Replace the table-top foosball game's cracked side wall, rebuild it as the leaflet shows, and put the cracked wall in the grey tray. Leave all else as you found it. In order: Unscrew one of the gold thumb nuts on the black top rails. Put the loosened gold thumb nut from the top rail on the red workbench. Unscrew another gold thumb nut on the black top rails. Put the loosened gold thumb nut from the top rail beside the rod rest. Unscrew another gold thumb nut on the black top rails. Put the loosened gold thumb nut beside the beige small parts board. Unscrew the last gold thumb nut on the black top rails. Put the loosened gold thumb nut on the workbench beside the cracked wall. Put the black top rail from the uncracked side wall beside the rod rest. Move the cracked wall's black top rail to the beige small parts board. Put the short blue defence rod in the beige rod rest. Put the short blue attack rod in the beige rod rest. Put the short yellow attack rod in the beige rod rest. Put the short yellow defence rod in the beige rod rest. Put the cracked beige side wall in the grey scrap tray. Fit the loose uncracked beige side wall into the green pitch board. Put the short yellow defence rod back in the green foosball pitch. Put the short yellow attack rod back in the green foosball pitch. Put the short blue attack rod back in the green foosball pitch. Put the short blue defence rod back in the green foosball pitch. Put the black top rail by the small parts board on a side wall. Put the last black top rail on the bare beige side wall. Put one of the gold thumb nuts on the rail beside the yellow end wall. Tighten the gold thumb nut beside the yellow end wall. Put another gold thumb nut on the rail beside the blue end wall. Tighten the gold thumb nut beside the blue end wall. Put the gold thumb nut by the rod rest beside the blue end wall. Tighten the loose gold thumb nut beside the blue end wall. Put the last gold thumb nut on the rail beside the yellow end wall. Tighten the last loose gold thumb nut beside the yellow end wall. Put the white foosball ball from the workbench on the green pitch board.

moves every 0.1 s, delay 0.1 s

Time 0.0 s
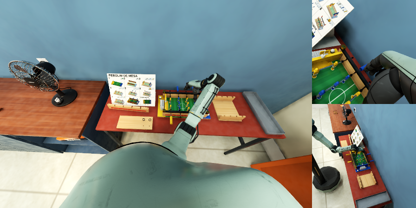C554 R571659393504600498465503593115t519487648i527625649m505626650r484626645e539638301 E477554

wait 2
Ri501500500m501500500r500488501
Ri502500500m502500500r500451492
Ri503500500m502500500r502430465
Rm502500500r503439438
Rr504471444
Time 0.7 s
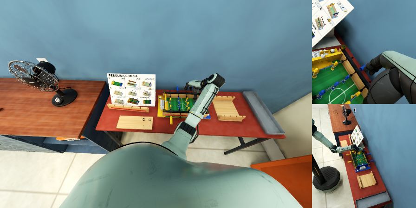C554 R571659393504600498465503593115t519487648i530625649m507626650r484564625e539638301 E477554

hold
hold
R500500499i500499500
R504501496500504500500t500504501i500494501m500496500
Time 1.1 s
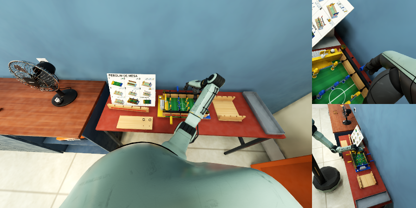C554 R571659393504600498465503593115t519487647i530625649m508626650r487548580e539638301 E477554

R508503492500508500500t500507501i500491501m500493500
R514506487500512500500t500510501i500489500m500490500
R518508483500516500500t500510500i500489500m500489500
R521509480500518500500t500510500i500490500m500489500
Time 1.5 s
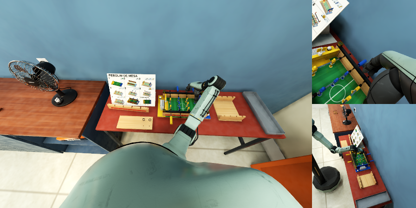C554 R576661388503600498478503598100t520496649i530613650m508617650r487548580e538643296 E477554

R522509480500518500500t500510500i500490500m500489500
R523509480500518500500t500511500i500489500m500489500
R523510479500519500500t500512500i500489500m500489500
R523510479500519499500t500511500i501489500m500489500
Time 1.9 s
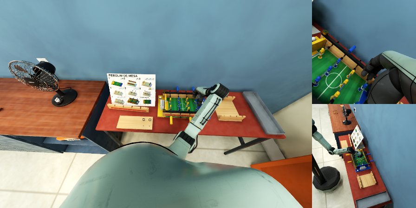C554 R586665379502600497507503600074t520509649i530600650m508603650r487548580e537648288 E477554

R522510480499519499500t500510500i501489500m500489500
R522509481499519499500t500510500i500495500m500490500
R521509481500518499500t500508500i500496500m500495500
R521509480500518500500t500502500m500496500
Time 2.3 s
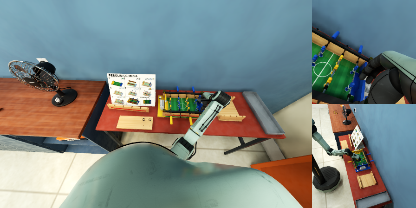C554 R597669369502600497536503593049t520521649i531589650m508590650r487548580e535652282 E477554

R520509480500519500500t500498500i500499500m500499500
R519507482499519499500t500509499i499494499m500494499r500501498
R516506485499518499500t500501500i500499500m500499500r500500499
R512504491500519500500t500506499i500498499m500497499
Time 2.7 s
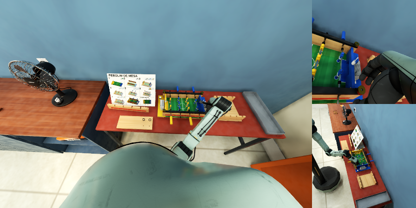C554 R606673360500600496561503579040t520526648i530585650m508586649r487549579e534655278 E477554

R507503495500519500500t500498500i500503500m500502500r500500501
R503501498499518499500
R500500500499518499500
R499499501500519499500
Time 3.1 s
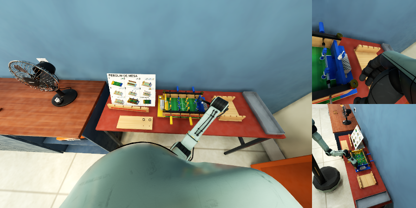C554 R609674357499600496581503559042t520526648i530587650m508587649r487548580e531655280 E477554

R499500502500519500500
R499500501499519500500
R500500500499519500500
R500500501500518500500
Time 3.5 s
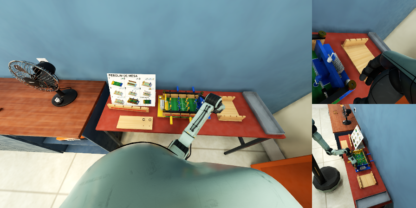C554 R609674356498600497593503536042t520526648i530587650m508587649r487549580e530655282 E477554

R500500501500518499500
R499499501499519499500
R499500500499519500500
R499500501500518500500
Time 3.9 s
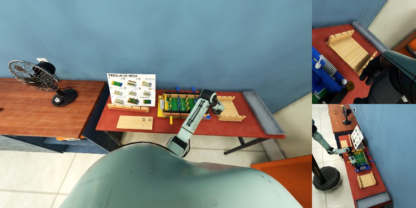C554 R608674356498600497600503504042t520526648i530587650m508587649r487549580e529652288 E477554

R500500501500518500500
R499500501499518500500
R499500501499519500500
R499500501500519500500
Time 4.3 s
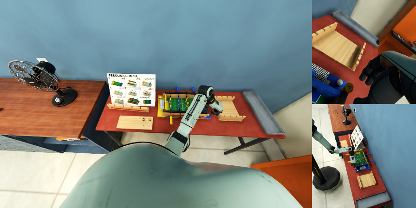C554 R607674355497600498597503475042t520526648i530587650m508587649r487549580e530648294 E477554

R499500501500518500500
R498500501499518501500
R499500501499519501500
R499500501500518500500
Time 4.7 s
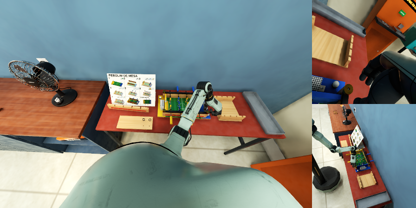C554 R605674356496600499586503449042t520526648i530587650m508587649r487549580e533642301 E477554

R499500500500517500500
R499502500500513500500
R500504500500508500500
hold
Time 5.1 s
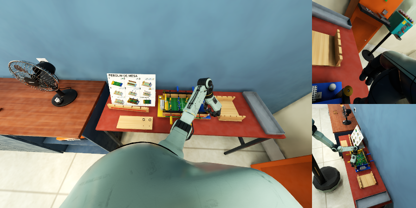C554 R604675356496600500572503430042t520526648i530587650m508587649r487549580e535638305 E477554

hold
R500500500500500500500
hold
R500500501
R504497508
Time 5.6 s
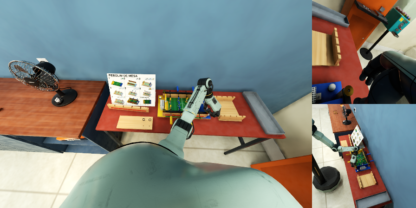C554 R605675356496600500570503429042t520526648i530587650m508587649r487549580e535637305 E477554

R508495515
R508500516
R505506512
R502505506
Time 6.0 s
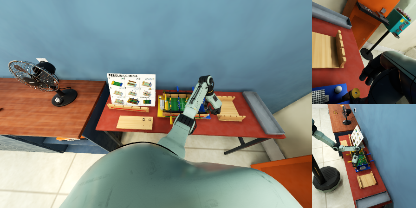C554 R607676362496600500570503429042t520526648i530587650m508587649r487549580e537631310 E477554

hold
hold
R498507497
R497514496
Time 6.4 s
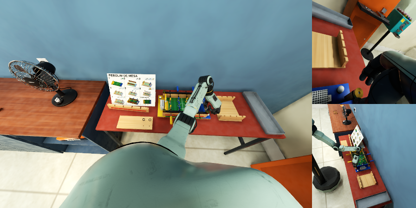C554 R608676362496600500571503429042t520526648i530587650m508587649r487549580e538630311 E477554

R498515498
R499511499t500501500m500499500
R499506499t500505500i500496500m500496500
Rt500508500i500493500m500492500
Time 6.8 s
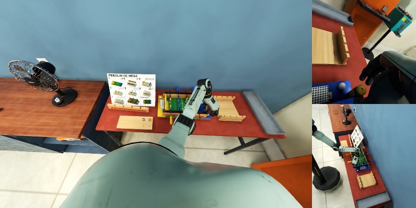C554 R607682361496600500571503429040t520527648i530587650m508586649r487549580e537633309 E477554

R500500500500499500500t500510500i500490500m500490500
Rt500510500i500489500m500489500
Rt499500500i501500500m501500500
R500499500500497500500t500504498i500499499m500499499r500500498
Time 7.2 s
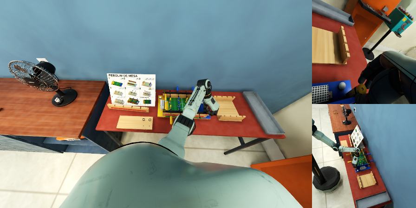C554 R607682361496600500571503430021t520536649i531577650m508576650r487549580e537633309 E477554

R500500500500485500500t501510497i499497499m500497498r500500496
R499500500500473500500t501515496i499492498m499492498
R499500499500468500500r500500496
R500500499500464500500t500511497m500494498r500500497
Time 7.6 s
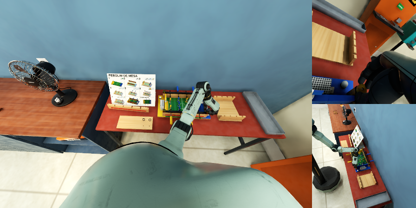C554 R608682361496600498591503458017t521539647i531576649m507575649r487549576e532642301 E477554

R500500499501462500500r500500497
R500500499501462500500i499495499r500500497
R500500499501462499500r500501497
R500500499501463500500
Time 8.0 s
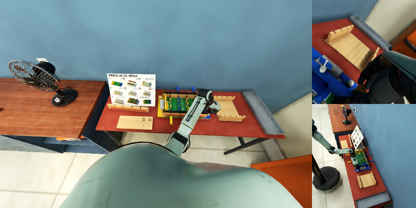C554 R609682362498600496599503515017t521539648i531575649m508575649r487549572e529652288 E477554

R500500499500465500500t499511497r500501497
R501500500500466500500
R501500500501466500500
R500500500501466501500r499501498
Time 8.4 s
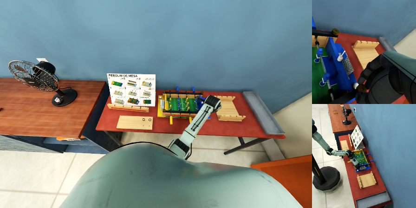C554 R610682363500600495577503564017t520539648i531575649m508575649r487550569e532654281 E477554

R501500500501466501500
R501500500501466501500
R501500500501465500500
R501501501500465500500
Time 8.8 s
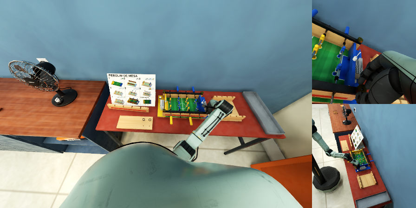C554 R610682365503600496534503594017t520539648i531575649m508575649r486551567e540651280 E477554

R501501501500465501500
R501500501500464501500
R500500501500462501500
R500500501500465501500
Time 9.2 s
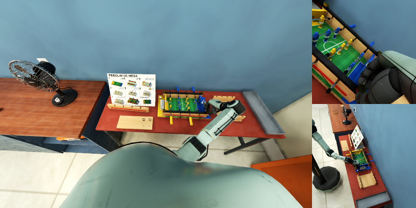C554 R609682366504600498479503598017t520539648i531575649m508574649r486551567e552641285 E477554

R500500501500470501500
R500500501500472500500t498512497r500501500
R499500501500474500500t498509497i499497499m500497499
R499500501499484501500t499503499i500499500m500499500
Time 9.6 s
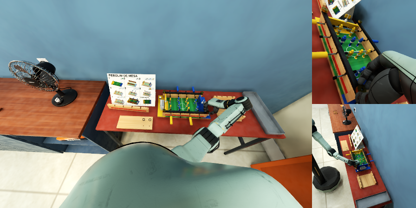C554 R608682367505600501440502580017t520539648i531575649m508574649r486552567e562628291 E477554

Rt500499500i500501500m500501500r500499500
R499500501
Ri500501500m500501500
Rt500499500i500501500m500501500
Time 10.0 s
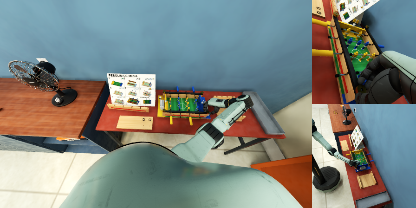C554 R608682367504600500436502577020t521536648i531576649m508575649r486551567e563625293 E477554

Rt500498500i500503500m500503500
Rt500493500i500507500m500507500r500499503
Rt499490500i500508500m500508500r500499506
Rt499492500m500507500r500500508
Rt499497501m500504501r501499507
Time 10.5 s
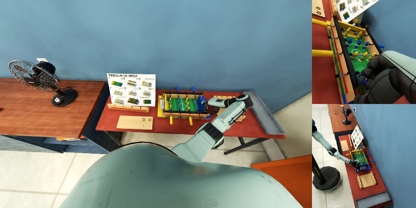C554 R608682367504600500436503577036t520528648i531583649m508583649r486550571e563625293 E477554

R498500502r501499506
R493500507t500501500
R492500509r500500503
R497500507
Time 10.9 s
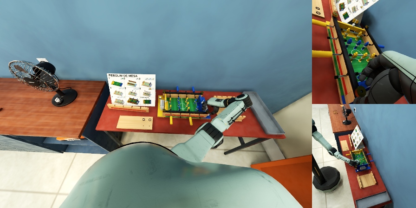C554 R606682369504600500436503577039t520527649i531585649m508586650r487549578e562625293 E477554

R501499506r500500501
R502499506
R501500506t499506499
R500499507t498507499
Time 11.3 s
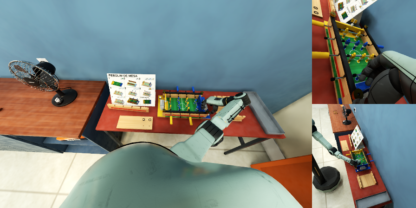C554 R606682371504600499436503577044t521522649i531585649m508586650r487549580e563622296 E477554

R499499507t498508499
R498499507t499510499
R497500506t500510499
R496500506t502511499
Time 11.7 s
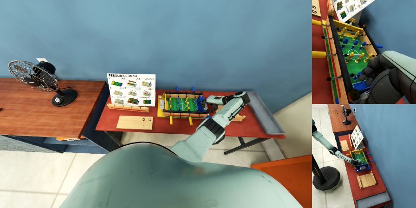C554 R606682374504600500436503577043t517523649i531585649m508586650r487549580e564620297 E477554

R495500506t504510499
R494500505t505509499
R494501503t506507499
R494502501t506505500
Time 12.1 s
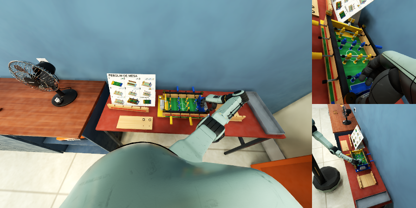C554 R605682376504600500436503577036t516530648i531585649m508586650r487549580e563619298 E477554

R494501500t506502500
R493501500t506499501
R493501499t506497501
R494501497t505495501
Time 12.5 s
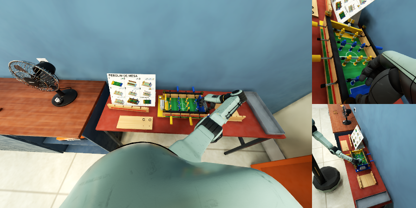C554 R603682377504600500436503577032t519534648i531585649m508586650r487549580e561622298 E477554

R494501496t505494501
R494500496t504492501
R495500495t503491501
R496501494t502491501
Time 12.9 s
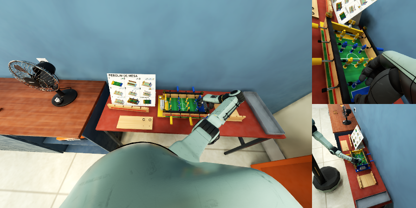C554 R600682376504600500436503577034t522532648i531585649m508586650r487549580e559626297 E477554

R497501494t502491501
R498501493t501490501
R499501492t500490501
R500501492t499490501
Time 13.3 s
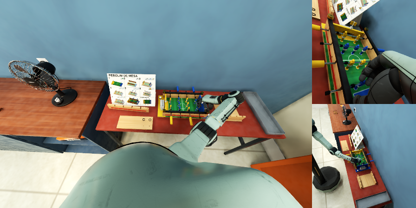C554 R599682374504600500436503577036t523530648i531585649m508586650r487549580e558629295 E477554

R502500492t498489501
R503500492t497489501
R504500493t496490501
R505500494t495492501
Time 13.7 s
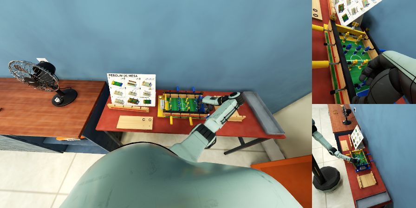C554 R599682371504600500436503577041t524525649i531585649m508586650r487549580e557631293 E477554

R505500495t494494501
R506500496t494497500
R506499497t494499500
R506499497t495501500
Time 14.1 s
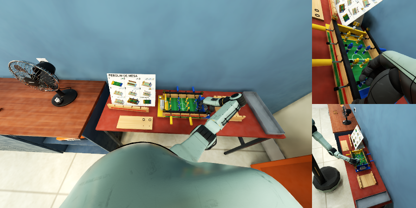C554 R600682369504600500436503577046t521520650i531585649m508586650r487549580e558631293 E477554

R506499498t495503499
R507500500t496504499
R507500501t496505499
R506499502t497506499
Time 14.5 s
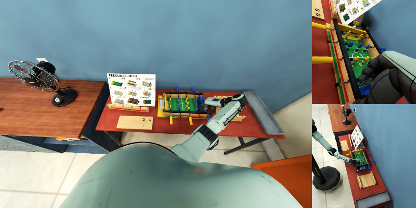C554 R603682369504600500436503577045t518521649i531585649m508586650r487549580e560629293 E477554

R505499502t498507499
R504499503
R503499503t498507499
R502499503t499508499
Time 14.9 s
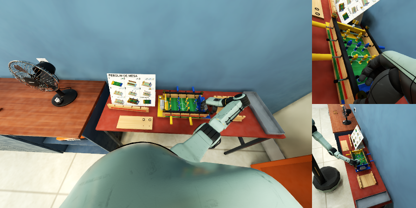C554 R604682369504600499436503577044t518523649i531585649m508586650r487549580e561627294 E477554

Rt499509499
hold
Rt499510499
R500499503t499510498
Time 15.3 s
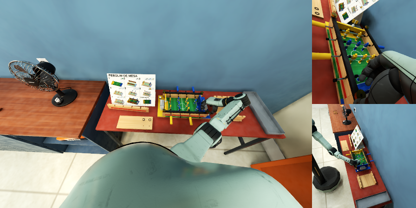C554 R605682370504600499436503577042t519524649i531585649m508586650r487549580e561626294 E477554

R502499506
R502499508t499511498
R501499508
R500499508t500512498
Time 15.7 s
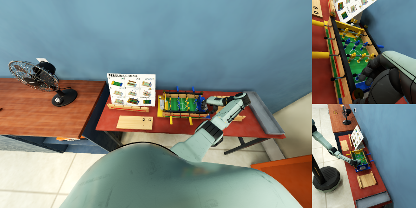C554 R606682371504600499436503577042t518524649i531585649m508586650r487549580e563623296 E477554

R499499508t501513498
R498499507
R497499507t504512498
R496499506
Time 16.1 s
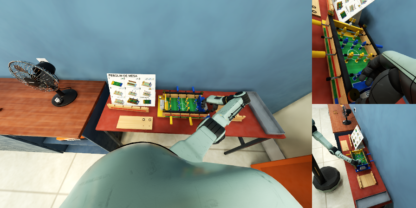C554 R607682374504600500436503577037t515529648i531585649m508586650r487549580e564619297 E477554

R495500504t506508499
R495500503t506505500
R495500503t507502500
R494501502t506499501
